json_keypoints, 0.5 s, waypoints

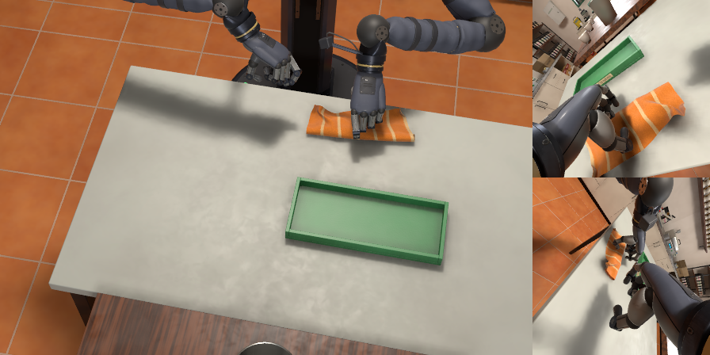R 466 -45 100, 35 -1 -94, 12 99 3, 29, tips 16 16 107, 16 77 108, 6 43 74, -10 40 66, -21 39 59. L 502 152 23, 9 0 -100, -100 0 -9, 29, tips 16 -17 107, 16 -77 108, 6 -44 74, -10 -40 66, -21 -39 60. Base. Camera 1687 90 1616, -54 -7 -84, -11 99 -1
{"right": {"points": [424.1, -44.0, 212.6, 462.8, -69.7, 99.3, 468.6, -21.3, 100.8], "thumb": [16.0, 16.5, 107.0], "index": [16.4, 77.4, 108.0], "middle": [6.1, 43.2, 74.4], "ring": [-9.8, 40.0, 66.2], "little": [-21.4, 39.5, 59.1]}, "left": {"points": [491.1, 152.6, 142.5, 478.0, 152.4, 20.7, 526.6, 152.5, 25.3], "thumb": [16.1, -16.7, 107.0], "index": [16.2, -77.2, 108.0], "middle": [6.2, -43.8, 74.1], "ring": [-9.8, -40.1, 66.0], "little": [-21.0, -38.8, 59.6]}, "base": [0.0, 0.0, 0.000]}

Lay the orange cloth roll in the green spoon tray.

{"right": {"points": [424.2, -43.9, 212.3, 462.9, -69.7, 99.0, 468.7, -21.0, 100.5], "thumb": [15.2, 16.1, 107.6], "index": [16.4, 77.4, 107.9], "middle": [5.9, 44.0, 74.1], "ring": [-9.9, 40.0, 65.7], "little": [-20.8, 39.5, 58.3]}, "left": {"points": [490.8, 152.8, 118.0, 477.0, 152.1, -3.6, 525.4, 152.1, 0.6], "thumb": [15.4, -16.8, 107.2], "index": [16.1, -77.3, 108.0], "middle": [6.2, -44.0, 74.3], "ring": [-9.9, -40.1, 65.9], "little": [-20.7, -38.7, 59.7]}}
